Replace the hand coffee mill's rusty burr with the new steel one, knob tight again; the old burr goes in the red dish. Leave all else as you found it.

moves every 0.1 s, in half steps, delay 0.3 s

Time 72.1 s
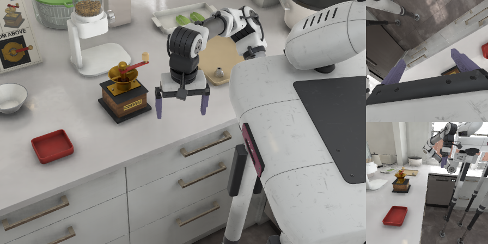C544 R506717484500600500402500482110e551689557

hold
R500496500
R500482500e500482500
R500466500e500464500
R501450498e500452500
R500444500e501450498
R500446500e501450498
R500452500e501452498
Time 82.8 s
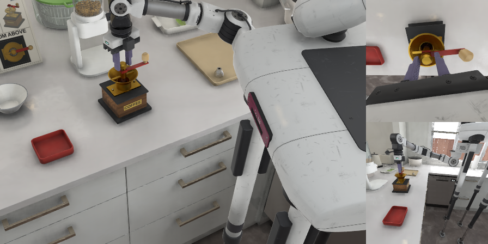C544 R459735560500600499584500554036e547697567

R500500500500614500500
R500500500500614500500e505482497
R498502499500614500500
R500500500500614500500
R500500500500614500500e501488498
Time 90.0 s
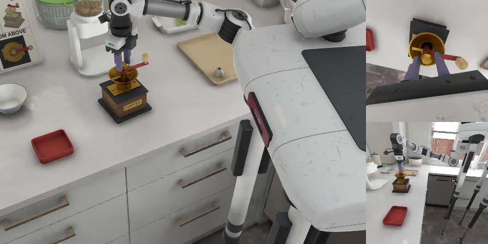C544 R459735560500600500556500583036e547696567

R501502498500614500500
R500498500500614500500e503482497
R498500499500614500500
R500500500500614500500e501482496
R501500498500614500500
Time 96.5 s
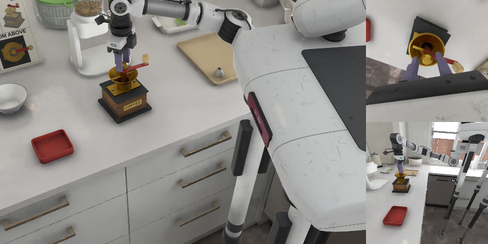C544 R459735560500600500533500594038e547697567

R500500500500536500500
R500500500500578500500e502490499
R502500501500606500500
R502500501500614500500e504486499
R500502500500614500500
R498500499500614500500e503482497
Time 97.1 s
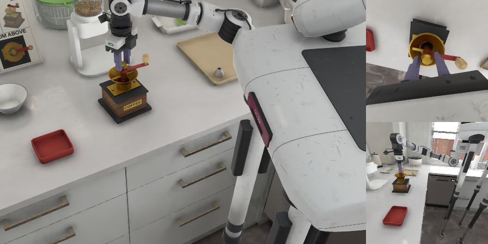C544 R459735560500600499556500583036e547696567

R500500500500614500500
R500498500500614500500
R500500500500614500500e503484497
R498500499500614500500
R500500500500614500500
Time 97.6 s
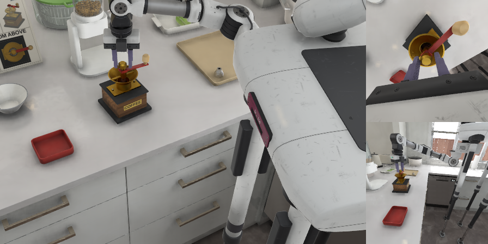C544 R459735560500600500600500497036e548693566

R498500499498614499500e499486496
R500500500498614499500
R500498500500614500500e502478494
R501500498500614500500
R500500500500614500500e502478492
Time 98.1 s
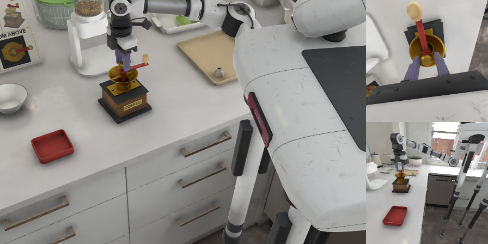C544 R459735560500600500551500414036e548689566

R500500500500614500500
R500498500500614500500e502476492
R501498498500614500500
R501500498500614500500e498504501
R500500500500614500500
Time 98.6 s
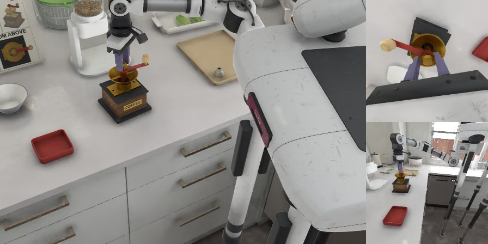C544 R459735561500600500454500411036e549684564

R499502502499614502500
R500500500500614500500e500500500
R501500498500614500500
R500500500500614500500
R500500500500610500500e502480492
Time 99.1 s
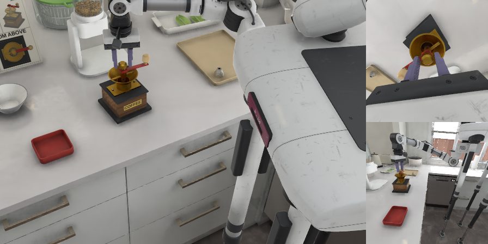C544 R459735561500600501400500491036e549683564

R498498499500578500500
R498498499500536500500
hold
R502502501500500500484
hold
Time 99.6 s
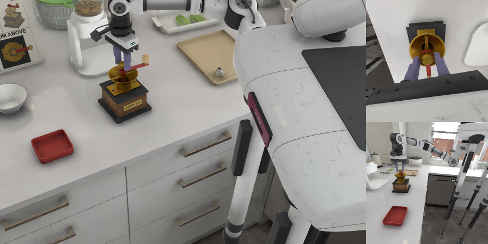C544 R459735560500600500433500574036e549681563

R500500500
hold
hold
hold
R501500498500496500500
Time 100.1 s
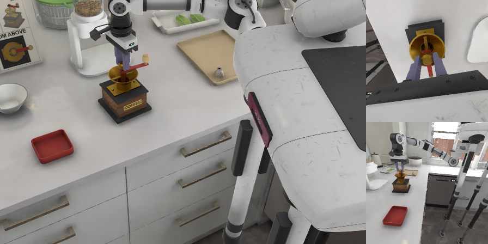C544 R459735560500600500436500577027e549681563

R501498498500462500490
R501498498500420500500e500514506
R501498498500394500500
R502498499500386500500e502516507
R502498499500384500500
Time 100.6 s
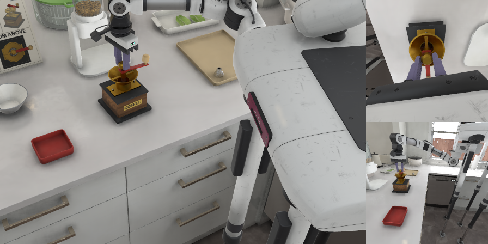C544 R459735560500600500424500565027e549681563

R502498499500384500500
R502498499498384499500e498520506
R502500499498384499500
R502500499500384500500e499512504
R502500499500384500500
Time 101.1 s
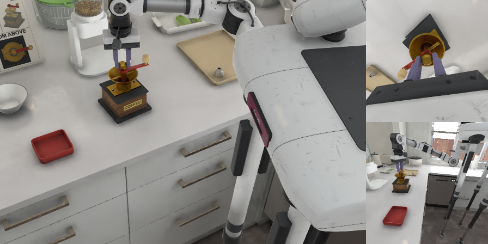C544 R459735561500600501404500472027e549687565

R502500499500386500500
R502500499501386498500e497516503
R502500499501384498500
R504500499501384498500e498508501
R504500499501384498500
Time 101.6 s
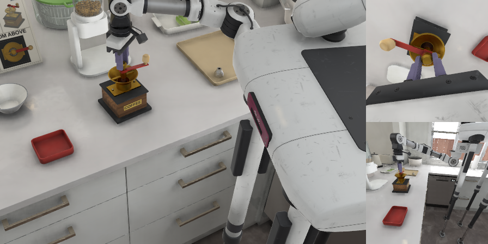C544 R459735560499600500472500404027e548691566

R502500499501384498500e498510501
R502500499501384498500
R502500499500384500500e498510501
R502500501500384500500
R504500501500384500500e499510502
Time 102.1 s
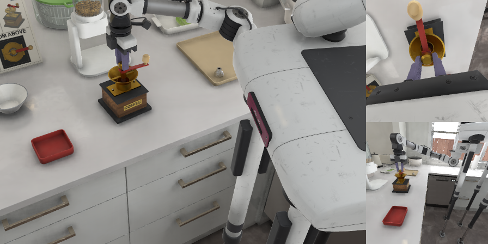C544 R459735560499600500567500426027e547694567

R504502501500386500500
R502502501500386500500e499508502
R502502501500386500500e504488499
R502502501500386500500e507478498
R502502499500386500500
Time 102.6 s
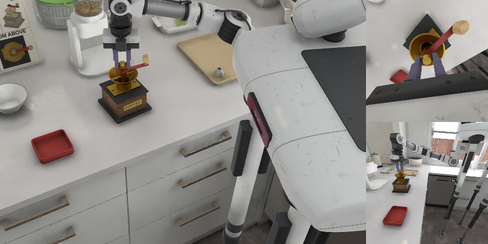C544 R459735560500600500599500517027e547697567

R502500499500388500500
R502500499500420500500e499506502
R502500499500464500500
hold
hold
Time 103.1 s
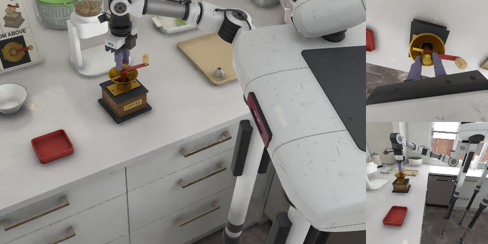C544 R459735560500600500541500591027e547696567

R500500500
hold
hold
hold
R500500500500500500515
R500500500500500500509
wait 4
R500500500500510500500
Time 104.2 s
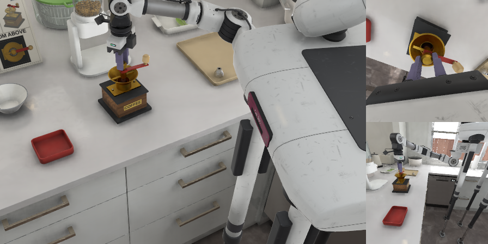C544 R459735560500600500534500594027e547696567

R502500501500548500500
R504500501500588500500e506488500
R504500501500610500500
R502500501500614500500
R498500499500614500500e501488498
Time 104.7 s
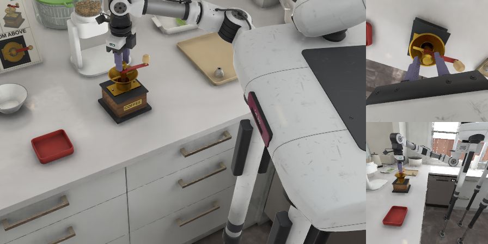C544 R459735560500600500545500589036e547696567

R498500499500614500500
R498498499500614500500e501482496
R499500498500614500500
R498498499500614500500e501486496
R500500500500614500500e503484497
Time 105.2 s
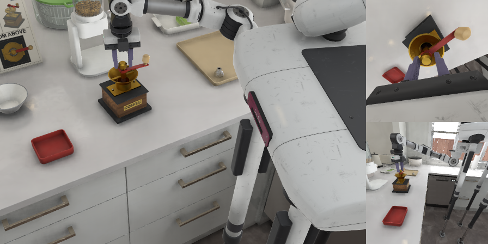C544 R459735560500600500599500511036e548693567

R502500501500614500500
R502500501500614500500e501484496
R500502500500614500500e504480495
R500500500500614500500
R500500500500614500500e504482495
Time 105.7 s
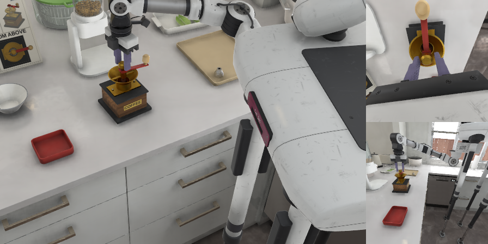C544 R459735560500600500562500422036e548689566

R500500500499614502500
R500500500499614502500e504478493
R501500498498614499500
R500498500500614500500e501496498
R500500500500614500500
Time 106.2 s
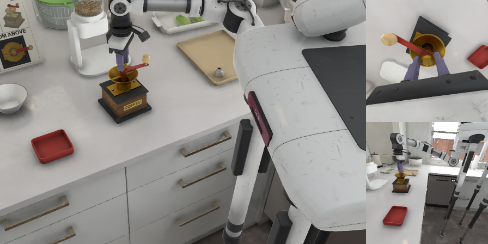C544 R459735560500600501467500405036e549685565

R500500500500614500500
R500500500500614500500e500500500
R500500500500614500500
R502500501500614500500
R502500501500614500500
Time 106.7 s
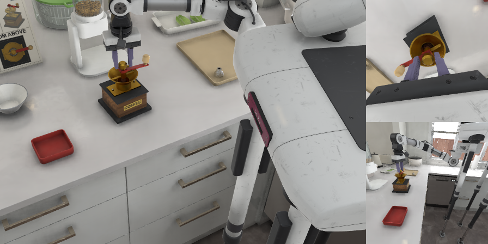C544 R459735560500600500403500477036e549683564

R500500500500604500500
R500500500500566500500
hold
R500500500
R500500500500500500484
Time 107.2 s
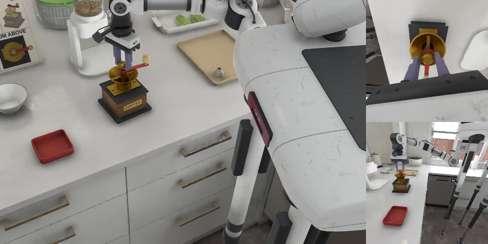C544 R459735560500600500427500569036e549681563

hold
hold
hold
hold
hold
R501500498500488500500e501496498
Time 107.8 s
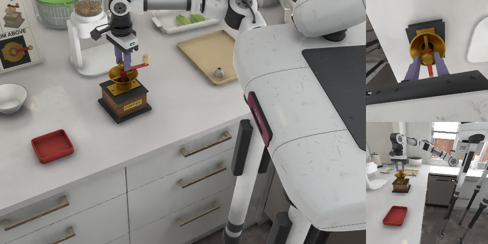C544 R459735561500600500436500576027e549681563

R501500498500450500500
R502500499500410500490e500514506
R502500499500390500500
R503500497500384500500e500520508
R503500497500384500500
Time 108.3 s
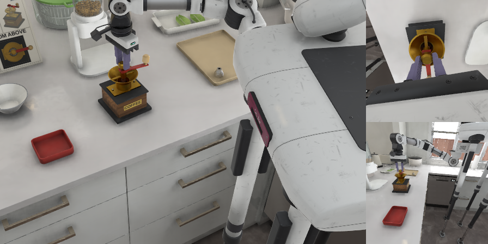C544 R459735561500600500426500567027e549681563

R503500497500384500500e498518506
R503500497500384500500
R505500497500384500500e498516506
R505500497499384498500
R505500497499384498500e499514504
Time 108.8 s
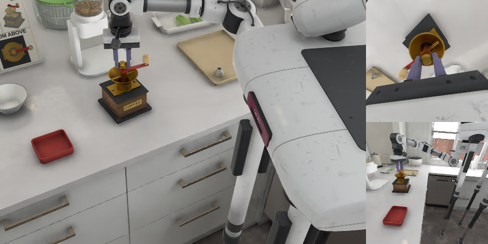C544 R459735561499600501403500476027e549686565

R507500496501384498500
R507500498501384498500
R507500498501384498500e497516503
R506500500501384498500
R506500500501384498500e499508502
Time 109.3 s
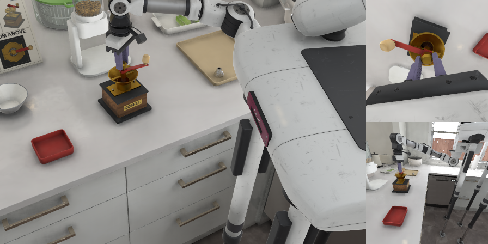C544 R458735560499600500469500405027e548690566

R506500500501384498500
R506500502501384498500e498510501
R506500502502384499500
R506500502502386499500e498510501
R506500502501386498500e502506501
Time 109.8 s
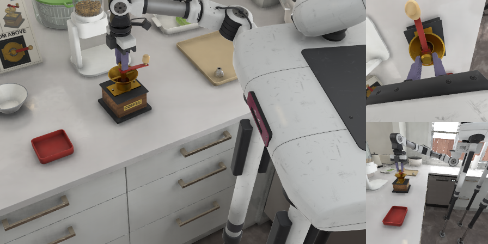C544 R458735560499600499564500423027e547694567

R506500502500384500500
R505500504502384501500e501504502
R503500503502384501500e504484499
R501500502500384500500e507480498
R501500502501386498500
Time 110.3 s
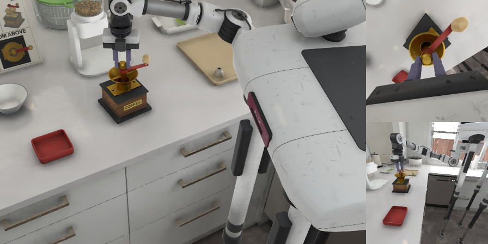C544 R459735560500600499599500513027e547697567

R501500502500396500500
R499500502500434500500
Re498498499
hold
hold
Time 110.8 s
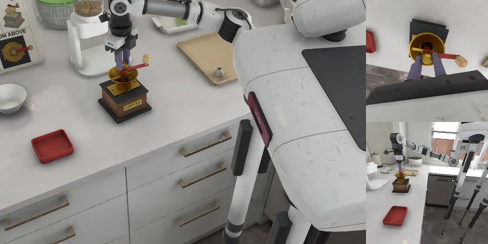C544 R459735560500600500544500590027e547696567

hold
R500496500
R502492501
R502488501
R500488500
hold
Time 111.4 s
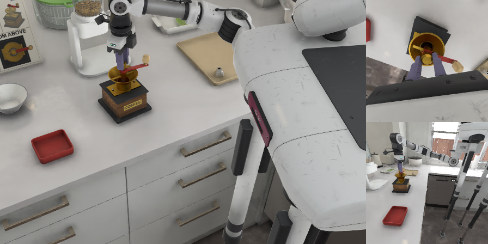C544 R459734560501600500534500594027e547696567

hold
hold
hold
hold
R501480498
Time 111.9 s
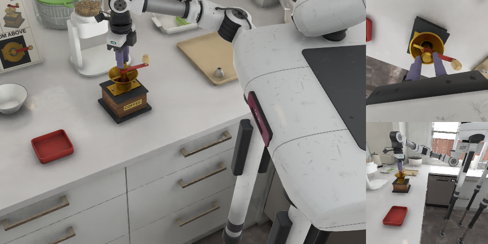C544 R459733560501600500534500594029e547695567

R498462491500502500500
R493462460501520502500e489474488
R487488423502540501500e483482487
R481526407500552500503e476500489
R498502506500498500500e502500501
